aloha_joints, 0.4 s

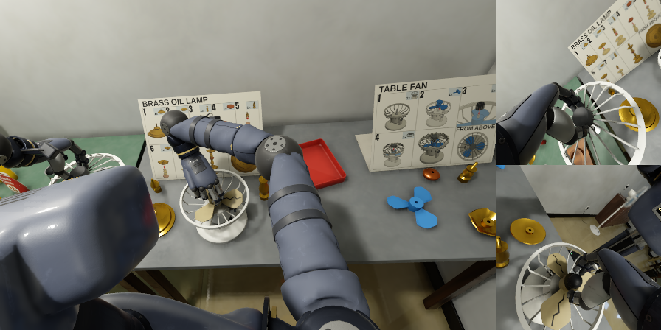R joints 88 -9 -100 55 -69 114 29, 475 34 164, 0 0 -100, -80 -60 0, 37, tips 15 21 124, 24 72 125, 7 73 125, -10 40 66, -21 39 60. L joints 6 110 -4 126 83 -50 44, 450 370 287, 0 -1 -100, -100 0 0, 32, tips 15 -21 124, 24 -69 126, 6 -68 125, -10 -43 56, -22 -42 51. Torso joints 676. Camera 28 -159 820, 64 12 -76, 8 -99 -8
[0.107, 1.924, -0.077, 2.203, 1.445, -0.877, 0.767, 0.33, 0.015, -0.021, 0.124, 0.024, -0.069, 0.126, 0.006, -0.068, 0.125, -0.010, -0.043, 0.056, -0.022, -0.042, 0.051, 1.543, -0.150, -1.741, 0.957, -1.200, 1.996, 0.506, 0.39, 0.015, 0.021, 0.124, 0.024, 0.072, 0.125, 0.007, 0.073, 0.125, -0.010, 0.040, 0.066, -0.021, 0.039, 0.060, 0.676]

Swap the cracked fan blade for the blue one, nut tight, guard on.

[0.113, 1.923, -0.082, 2.202, 1.447, -0.877, 0.763, 0.18, 0.018, -0.056, 0.112, 0.021, -0.048, 0.120, 0.006, -0.052, 0.119, -0.010, -0.042, 0.056, -0.022, -0.042, 0.051, 1.503, -0.036, -1.660, 0.974, -1.050, 1.845, 0.980, 0.15, 0.015, 0.032, 0.124, 0.024, 0.061, 0.125, 0.007, 0.060, 0.125, -0.010, 0.040, 0.066, -0.021, 0.039, 0.060, 0.676]
